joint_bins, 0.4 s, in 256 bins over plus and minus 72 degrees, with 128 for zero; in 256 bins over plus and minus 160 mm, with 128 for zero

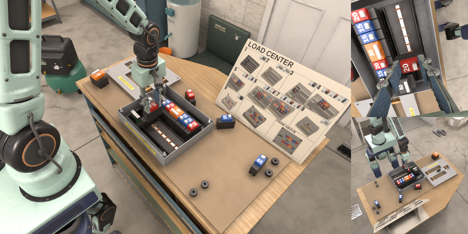R joints -19 20 -8 124 4 37 98, 409 80 156, -1 0 -100, -100 0 1, 37. Torso joints 426. Base. Camera 80 -432 774, 43 50 -75, 75 -66 -1

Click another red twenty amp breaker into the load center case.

129 135 129 131 131 117 126 46 128 128 128 128
